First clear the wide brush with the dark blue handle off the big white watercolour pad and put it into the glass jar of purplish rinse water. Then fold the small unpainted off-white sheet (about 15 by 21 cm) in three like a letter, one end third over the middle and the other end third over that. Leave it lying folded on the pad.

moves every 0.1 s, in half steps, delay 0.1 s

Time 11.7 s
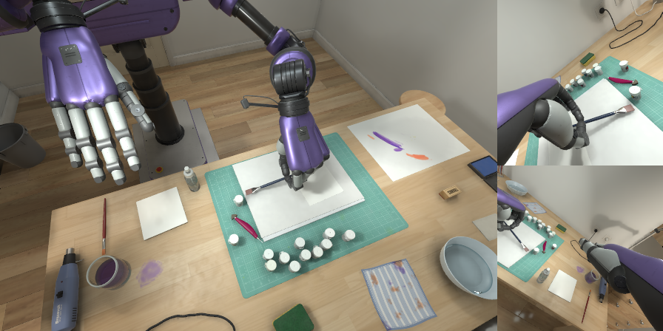C558 R417615352500600500536500407054t597682630i548755666m508768679r469754671l431710655e289549344 L536669344500600500465500594000t529431696i532407698m512421610r482426598l461427589e547640488

L500436502
L500436500
L500436500
L500438502
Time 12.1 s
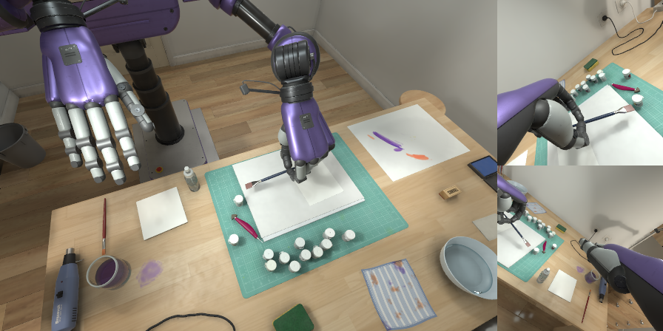C558 R417615352500600500536500407054t597682630i548755666m508768679r469754671l431710655e290549344 L536656344500600499465500594000t529431696i532407698m512421610r482426598l461427589e549635484

L498440502
L500454502
L500470502
L500486502
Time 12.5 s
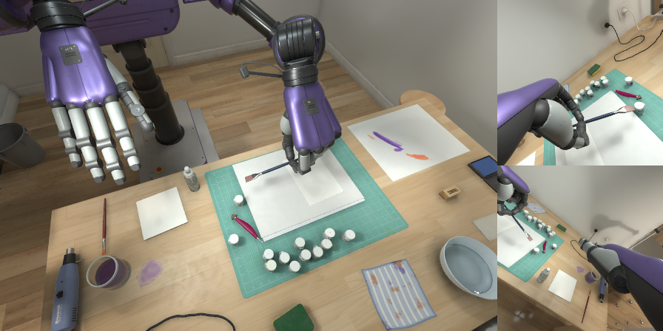C558 R416615352500600500536500407054t597682630i548755666m508768679r469754671l431710655e290549344 L536644344500600500465500594000t529431696i532407698m512421610r482425598l461427589e549630480

hold
hold
hold
hold
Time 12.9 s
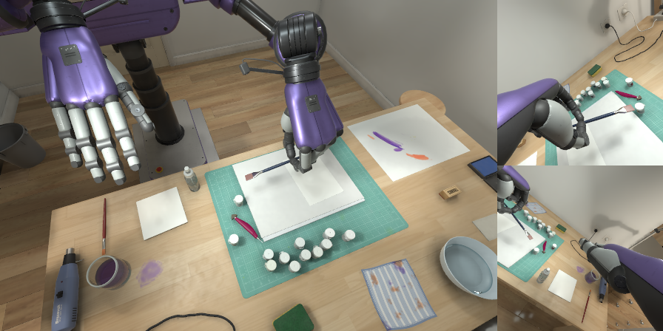C558 R417615352500600500536500407054t597682630i548755666m508768679r469754671l431710655e289549344 L536642344500600500465500594000t529431696i532407698m512421610r482425598l461427589e549629479

R488502506500496500500 L486494494498504498500
R472506509500492498500 L470488483496508494500
R446514513498486496500 L445482467496514490500
R426520517498480496500 L425476453494522488500e471492441
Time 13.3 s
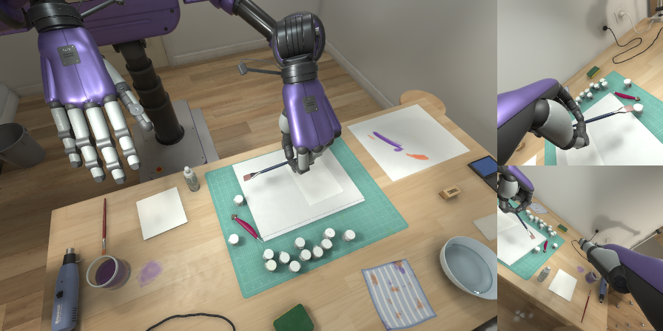C558 R414616353500600500539500408054t597682630i548755666m508768679r469754671l431710655e286550343 L534642342501600499468502595000t529431696i532407698m512421610r482425598l461427589e549629477

R414526518500474496500 L413472444492526486500e469490437
R408528520502474496500 L411470444490526486500
R404528520504474498500e360550517 L409474444488526488500
R406528520504474498500e357548529 L409474442488526488500
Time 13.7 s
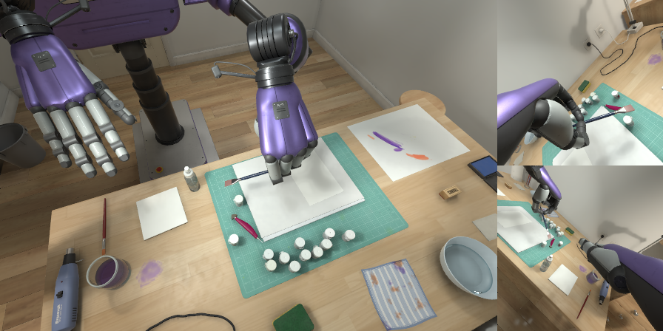C558 R397621356504600497556495417054t597682630i548755666m508768679r469754671l431710655e260558343 L517637329511599494486507599000t529431696i532407698m512421610r482425598l461427589e543626466

R410526520504476498500e367550538 L413478444488526490500
R412528520502476498500e371546548 L415480448488526490500
R414526518502476498500e373544556 L417484449488526490500
R414524518502478498500e377538566 L419482449486524490500
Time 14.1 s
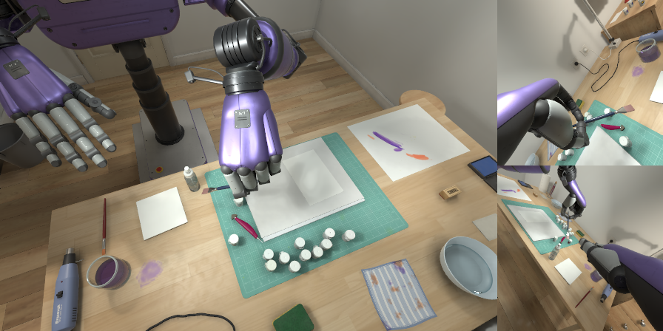C558 R377628360507600498572493431054t597682630i548755666m508768679r469754671l431710655e229566352 L499633316519597487506512599000t529431696i532407698m512421610r482425598l461427589e536623454

R414528518504480498500e385542572 L415492448488526490500
R418518515502480496500e389530582 L413482442484528490500
R430520519504482498500 L409490446486528490500
R454512509502490500500 L411490442486526490500
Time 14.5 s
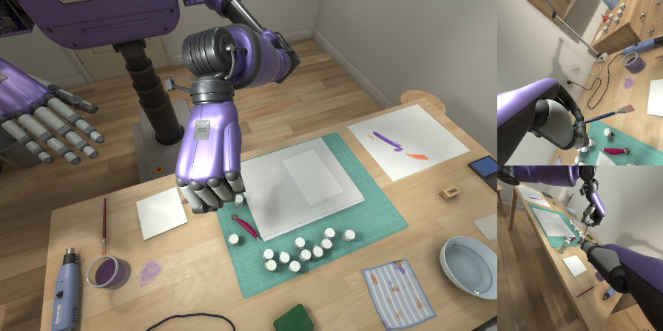C558 R359633364510599499583491446054t597682630i548755666m508769679r469754671l431710655e201573370 L481630303524594477527516595000t529431696i532407698m512421610r482425598l461427589e527621444

R476506504504496502500 L411492442486528490500
R492502502 L413492444486528490500
L411492444484528490500
L411490442484528490500
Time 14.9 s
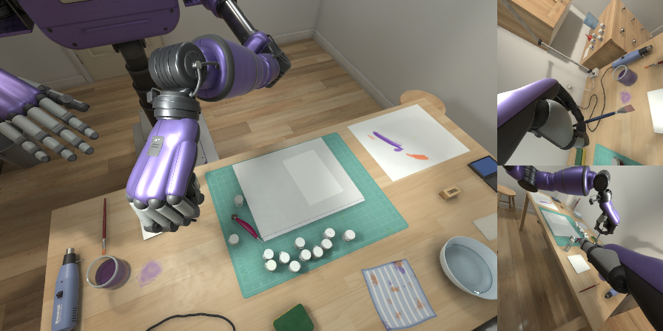C558 R353635365511599500587491451054t597682630i548755666m508769679r469754671l431710655e192575378 L462628289528590467548517586000t529431696i532407698m512421610r482425598l461427589e517618434

L411492444486528490500
L411492444486528490500
L411490444484530490500
L413492444484530490500
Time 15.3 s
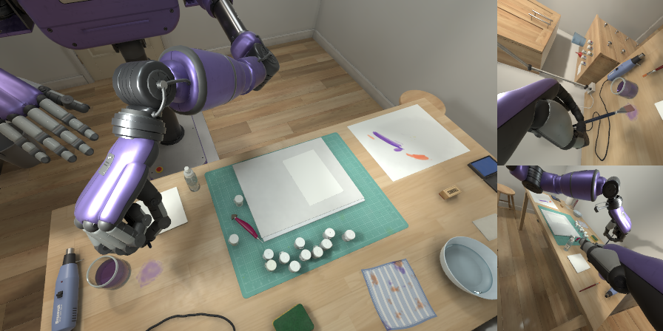C558 R353635365510599501586492450054t597682630i548755666m508769679r469754671l431710655e193575377 L443627275528585456566516573000t529431696i532407698m512421610r482425598l461427589e505613424

L415490442484528490500e439480465
L413492444486528490500
L413490446486528490500
L417490449486526492500
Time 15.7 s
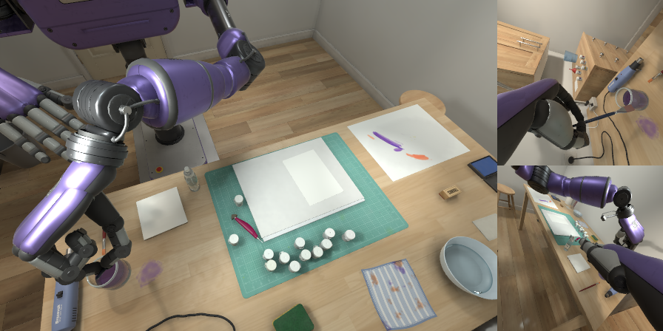C558 R353635365510599501586492450054t597682630i548755666m508769679r469754671l431710655e193575377 L424625261526579445582512556000t529431696i532407698m512421610r482425598l461427589e492606416

L435490459486522494500e438478475
L454494473488516498500e466476485
L478494488490510502500e484486492
hold
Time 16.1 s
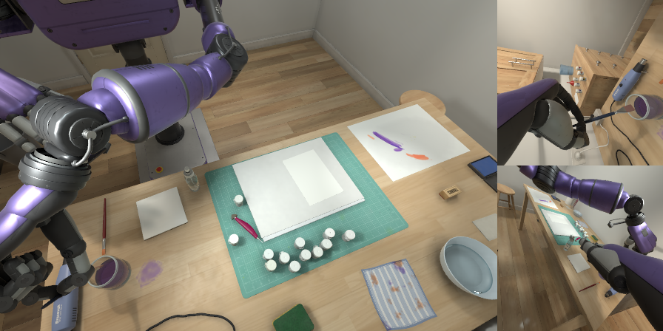C558 R352635365510599501586492450054t597682630i548755666m508769679r469754671l431710655e193575377 L409624250523574437590508543000t529431696i532407698m512421610r482425598l461427589e480597410

hold
hold
hold
L498496504
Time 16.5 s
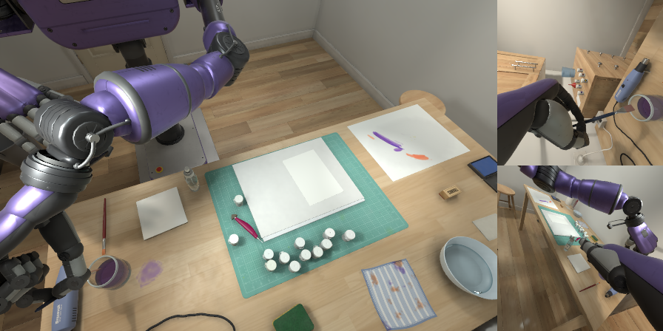C558 R353635365510599501586491450054t597682630i548755666m508769679r469754671l431710655e193575377 L408624249521573435591510541000t529431696i532407698m512421610r482425598l461427589e481597410

hold
R498496504 L498496506
hold
hold
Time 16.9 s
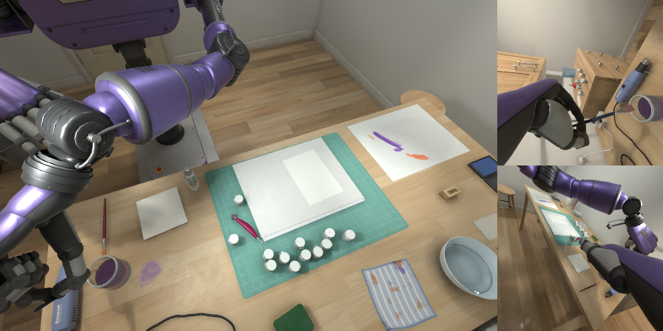C558 R352635365510599501586492450054t597682630i548755666m508769679r469754671l431710655e192575377 L408624249520573435591511540000t529431696i532407698m512421610r482425598l461427589e481598410

hold
hold
L498504504
L498514508e490494494
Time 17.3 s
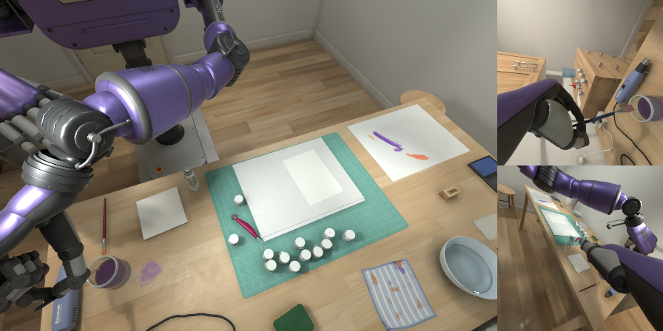C558 R352635365510599501586491450054t597682630i548755666m508769679r469754671l431710655e192575377 L408624249520573435591511540000t529431696i532407698m512421610r482425598l461427589e481598410

L496530510e498496498
L498540512500500500500e496512500
L496548516
L494546516
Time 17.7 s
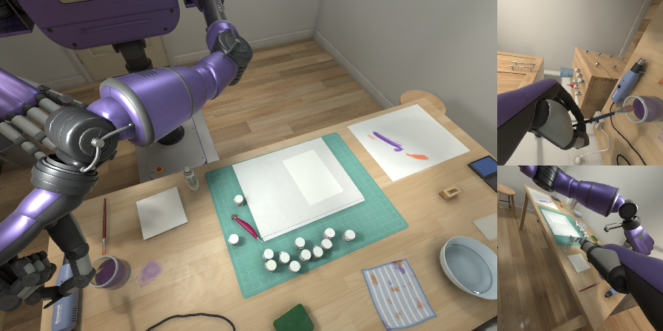C558 R352635365510599501586491450054t597682630i548755666m508769679r469754671l431710655e192575377 L408630251521573435591510541000t529431696i532407698m512421610r482425598l461427589e484598411

L496538514
L496534514
L496532512
L496530512
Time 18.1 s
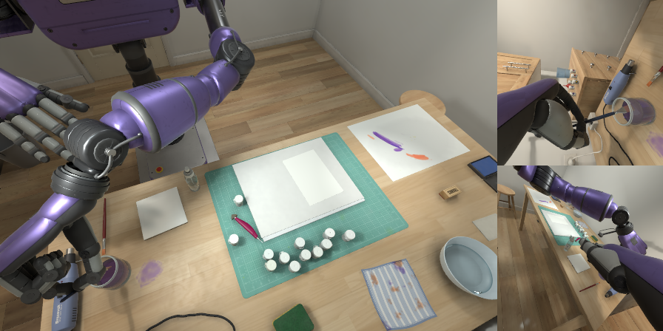C558 R352635365510599501586491450054t597682630i548755666m508769679r469754671l431710655e192575377 L407640253521573435591511540000t529431696i532407698m512421610r482425598l461427589e486605413

L496530512
L496526512
L496518510
L496510508
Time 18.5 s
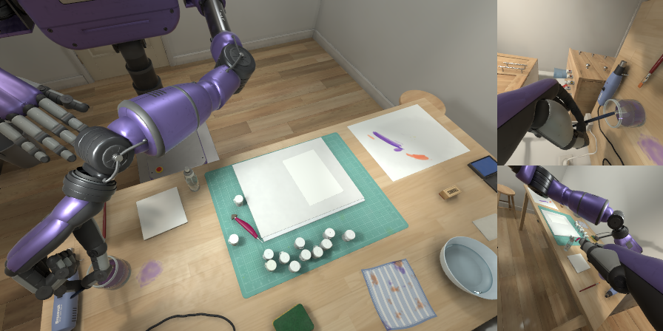C558 R352635365510599501586491450054t597682630i548755666m508769679r469754671l431710655e192575377 L406647255521573435591510540000t529431696i532407698m512421610r482425598l461427589e487609414

hold
hold
hold
L500498504t500497499i500502499
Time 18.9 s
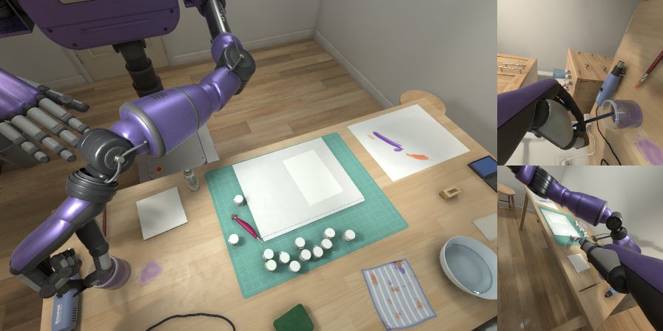C558 R352635365510599501586491450054t597682630i548755666m508769679r469754671l431710655e192575377 L406648255521573435591510540000t529431696i532407698m512421610r482425598l461427589e487610415

Lt501500500i500501500l500500501
Lt500502500i500498500l500500501
Lt500503500i500497500l501500500
Lt500505500i499493500m500501502r500501502l501501501
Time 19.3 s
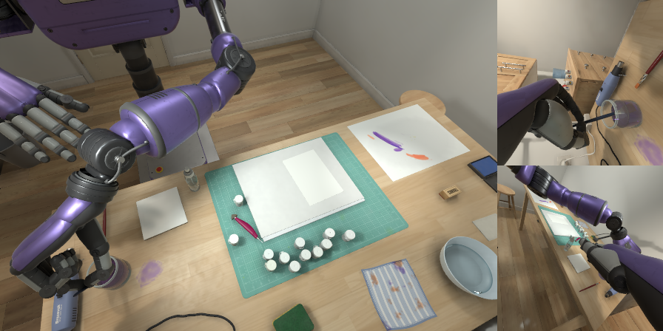C558 R352635365510599501586491450054t597682630i548755666m508769679r469754671l431710655e192575377 L406648255521573435591510540000t529432696i532407698m512421610r482425598l461427589e487610415

Lt500513501i498486500m500502509r500501503l501503506
Lt500519502i497480500m499504513r500503511l502504509
Lt499518502i497481502m499503513r500502507l501502505
Lm499500510l502503506
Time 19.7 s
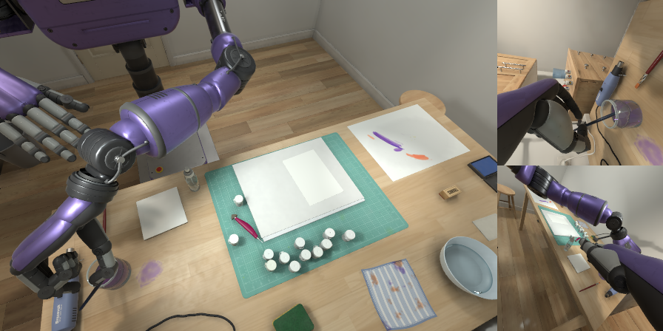C558 R352635365510599501586491450054t597682630i548755666m508769679r469754671l431710655e192575377 L406648255521573435591510540011t529445697i530392698m512423618r482427603l461430595e487610415

Lt500505500i499495501m500499507r500500504l502502505
hold
Lr500500504l501500503
Lm500500501r500500504l500499502
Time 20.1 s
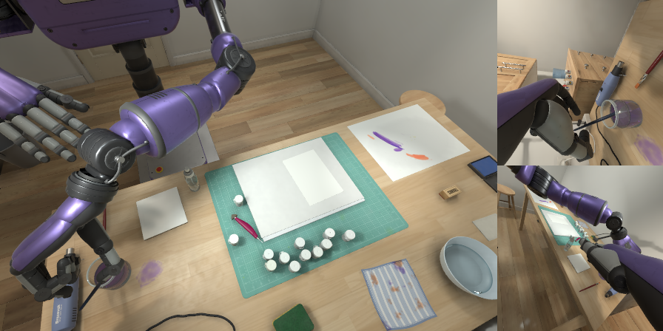C558 R352635365510599501586491450054t597682630i548755666m508769679r469754671l431710655e192575377 L406648255521573435591510540028t528457698i528380700m511424629r482429611l463433602e487610415

Ll500499502
Lr500501503
hold
L498492506
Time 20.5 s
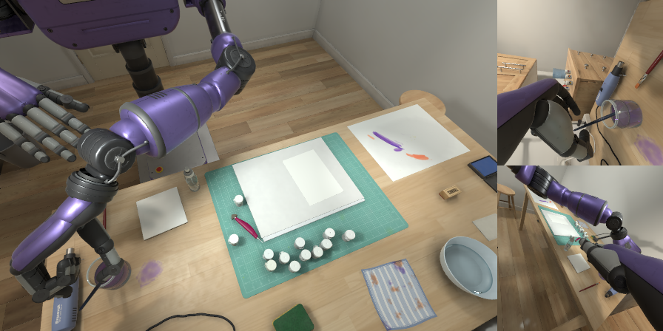C558 R352635365510599501586491450054t597682630i548755666m508769679r469754671l431710655e192575377 L406648255521573435591510540028t529456698i528380700m511424630r482429615l462432604e487610415

L496482510
L494464514
L494446522
L492430526e500466492
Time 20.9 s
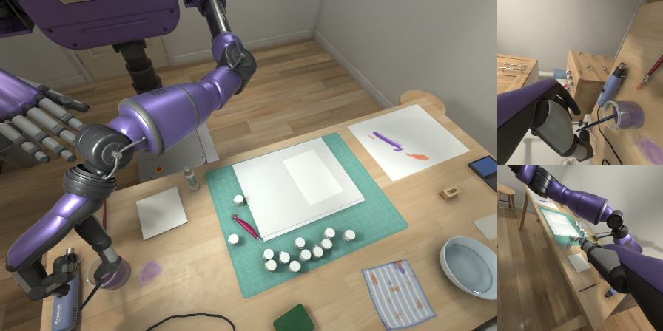C558 R352635365510599501586492450054t597682630i548755666m508769679r469754671l431710655e192575377 L405645257521573435591511540028t529457698i528380700m511424630r483430615l462432604e488609415

L492426528
L499424532
L513428542504498500500
L537440549506498502500
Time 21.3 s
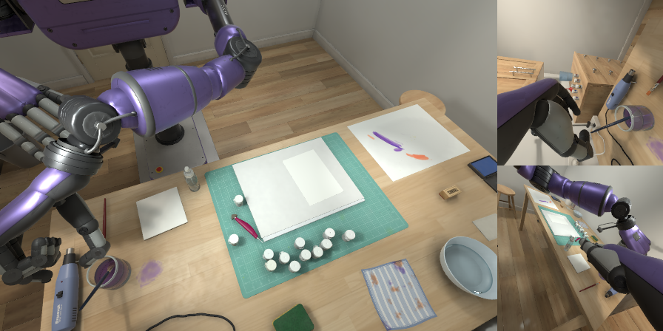C558 R352635365510599501586492450054t597682630i548755666m508769679r469754671l431710655e192575377 L404629263520572434591511540028t529457698i528380700m511424630r483430615l462432604e492602415

L563464555510498504500
L583484555512496506500
R502498502 L591496554512496508500e563506535
L591500556514496506500
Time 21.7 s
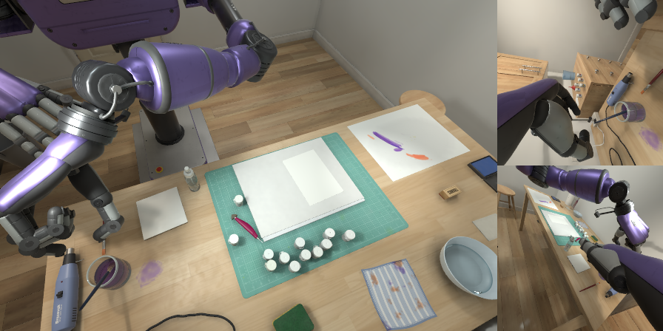C558 R352635365511599501586491450054t597682630i548755666m508769679r469754671l431710655e192575378 L416620274520575437590512543028t529457698i528380700m511424630r483430615l462432604e505601421

L591498556514494506500
L591498556514494506500
L593500556514494504500
L593500556516496504500
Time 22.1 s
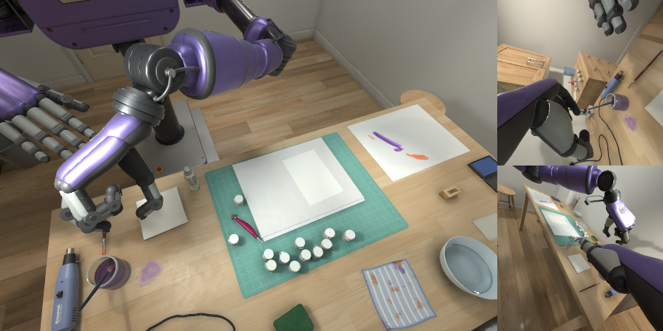C558 R352635365511599501586491450054t597682630i548755666m508769679r469754671l431710655e192575377 L435620287516580442588515546028t529457698i528380700m511424630r483430615l462432604e522603433

L591498556514496506500
L591498556514494506500e545496541
L591500556514494504500e543496543
L591498556514494504500e537496541
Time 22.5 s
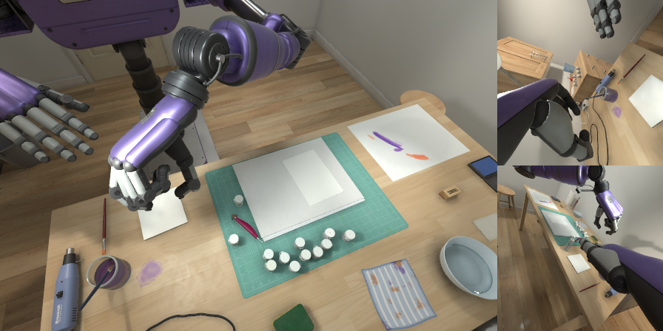C558 R353635365511599501586491450054t597682630i548755666m508769679r469754671l431710655e192575377 L455620300514584448586517549028t529457698i528380700m511424630r483430615l462432604e536604445

L591500556514494506500e535500543
R508500504 L593500556514496506500e533496541
R522504504498498500500 L593500556514496504500
R546510505498494500500 L593498556514494506500
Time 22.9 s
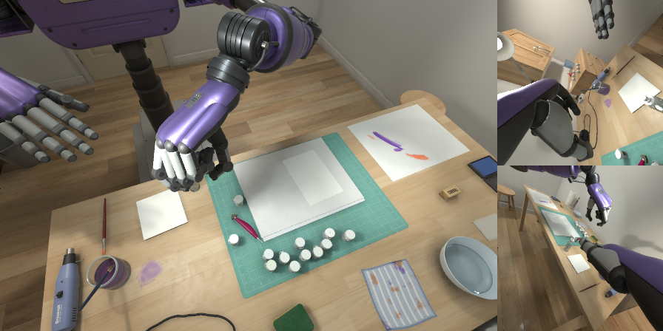C558 R353635365511599501586491450054t597682630i548755666m508769679r469754671l431710655e193575377 L474620312511588454583517553028t529457698i528380700m511424630r483430615l462432604e547604460

R574516507500492500500 L593502558514494506500
R594522508500492498500e599514420 L593504556514496506500
R602524510498490498500e609516422 L591510556514496504500
R604522510496490496500e609522430 L589514558514494504500
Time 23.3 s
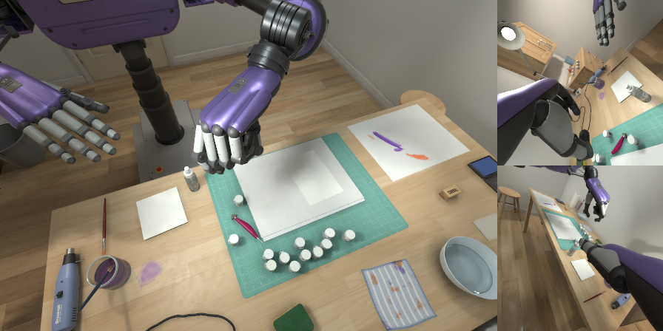C558 R368639366510599502589492454054t597682630i548755666m508769679r469754671l431710655e208576364 L494621325507591460581518556028t529457698i528380700m511424630r483430615l462432604e556604474

R604522510496490494500e607528442 L587518560512494506500
R606522510496490494500e603530450 L589522560512496506500
R606524510496490492500e601532458 L587528560512496506500
R604526508496490492500 L585536560514496506500
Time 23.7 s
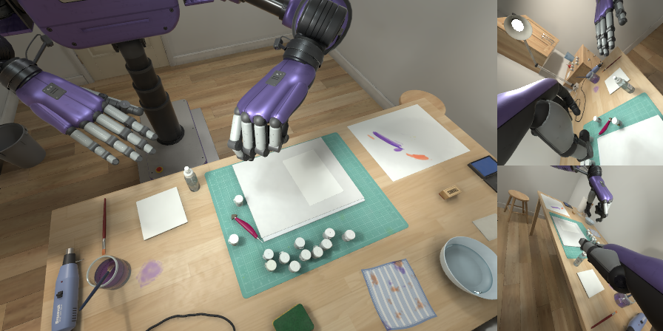C558 R391644368510599503592492462054t597682630i548755666m508769679r469754671l431710655e233579350 L513625338504594466578518560028t529457698i528380700m511424630r483430615l462432604e562604489

R604524508498492492500 L583542557514496504500
R604520508498492492500 L581538557512496504500
R604522510496490490500e590534484 L579540559512496504500e505502528
R604522508496492490500e588534488 L581542559512494506500e506500526
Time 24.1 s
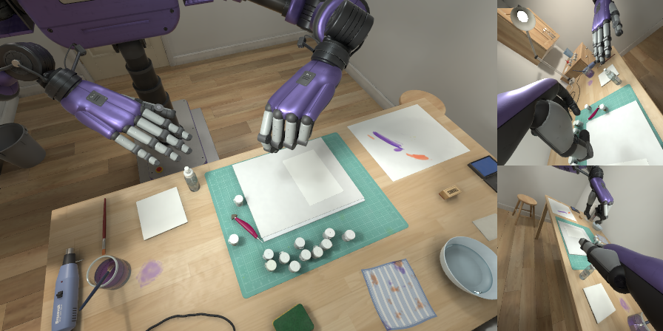C558 R414650369510599504595492469054t597682630i548755666m508769679r469754671l431710655e257583343 L530633351501596472576518563028t529457698i528380700m511424630r483430615l462432604e566606503

R604522506496492490500e588538492 L583544559512496506500e502506522
R604522508496492490500e586540498 L583544559510496504500e502508516
R604522508496492490500e584538502 L581542559510496504500e502504512
R602524508496492490500e586540506 L579542559512496504500
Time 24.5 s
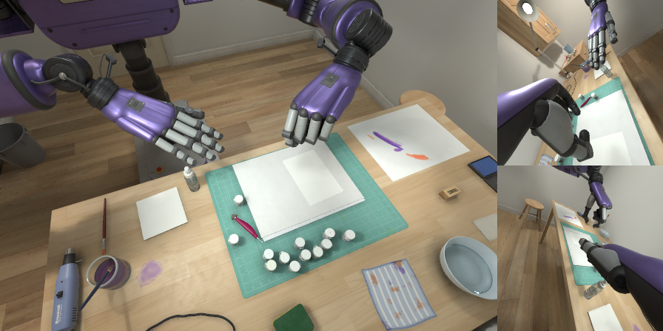C558 R438656371511599504597490478054t597682630i548755666m508769679r469754671l431710655e279586340 L547642364497597477573518566028t529457698i528380700m511424630r483430615l462432604e568605515

R604522506496492490500e584540510 L579544559512496504500
R604522504496494490500e580534511 L581544557512496506500
R604522506498494488500e582536515 L581544559512496506500
R602522506496494488500e580540519 L579542559510494504500
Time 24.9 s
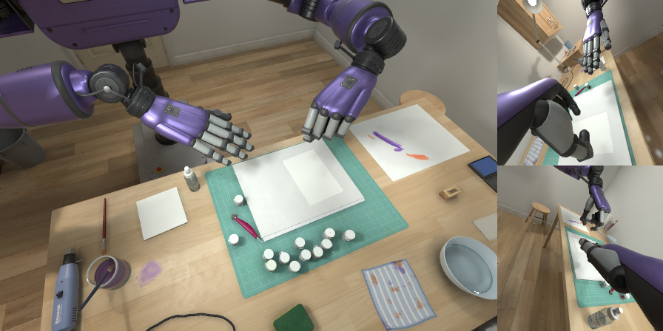C558 R461662372511599505598490486054t597682630i548755666m508769679r469754671l431710655e301589342 L564652377492598483571517569028t529457698i528380700m511424630r483430615l462432604e569604524

R596522506496494490500e578540523 L577544559510494504500
R580516505496496490500e564536523 L579540559512496502500
R556510501496498490500e538530517 L575540557512498502500
R530504499 L559534545510498502500
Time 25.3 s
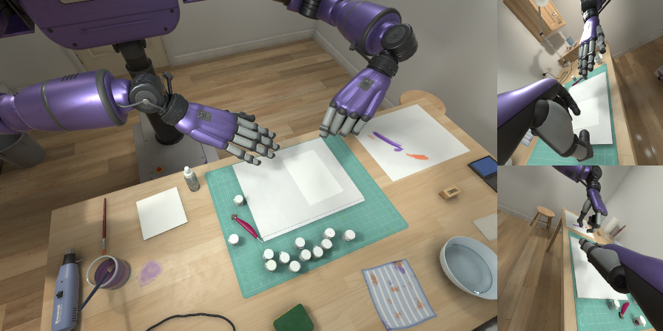C558 R482667374512599506599489493054t597682630i548755666m508769679r469754671l431710655e321592347 L581661390488599488567517572028t529457698i528380700m511424630r483430615l462432604e569604529

R508500498498502490500 L539524533508498500500
L520512518506498498500
L506504508
hold
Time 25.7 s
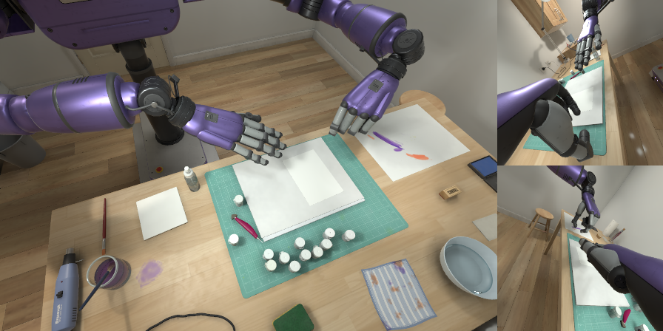C558 R486668374515599505599485493054t597682630i548755666m508769679r469754671l431710655e322594348 L591666397485599492566516574028t529457698i528380700m511424630r483430615l462432604e569605528

hold
hold
hold
hold
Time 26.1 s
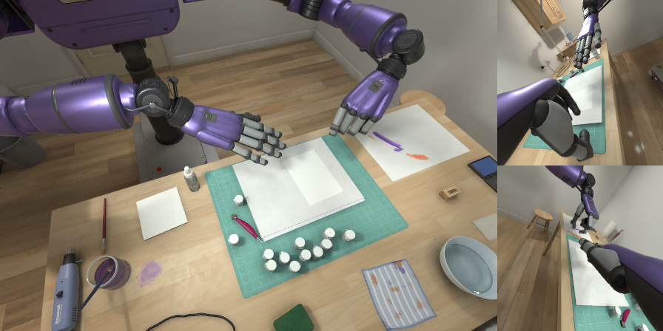C558 R486668374516598505598484493054t597682630i548755666m508769679r469754671l431710655e322595348 L591667398486599493566514574028t529457698i528380700m511424630r483430615l462432604e569605528

L500500502
hold
hold
L500498502
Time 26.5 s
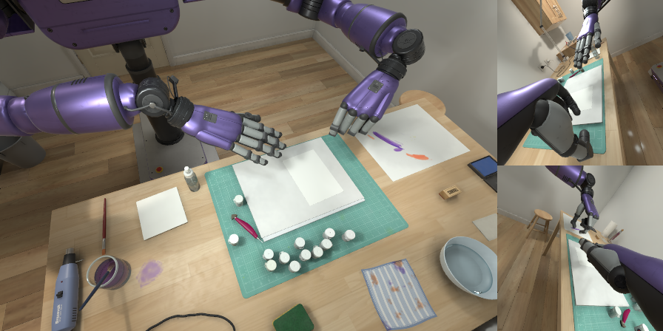C558 R486668374516599505598484493054t597682630i548755666m508769679r469754671l431710655e322595348 L591667397486599493566514574028t529457698i528380700m511424630r483430615l462432604e569605528

hold
Li500499500
Lt524487501i499488506m500501508r500500502
Lt564458496i496440507m497485552r499500530l501503508
